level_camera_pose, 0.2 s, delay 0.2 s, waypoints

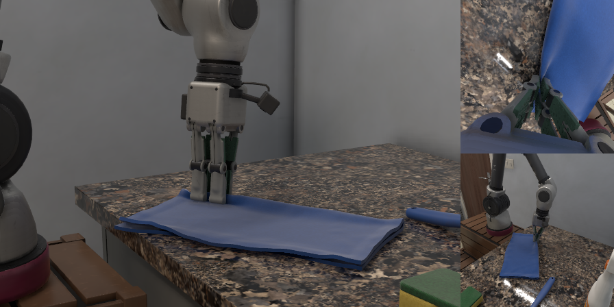R -28 283 1026, -8 99 -14, -46 -16 -88, 5. Camera 308, 0 22 98, 100 1 0
R493571506492599486454484412005

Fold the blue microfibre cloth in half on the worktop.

R493571506493599487454485412000
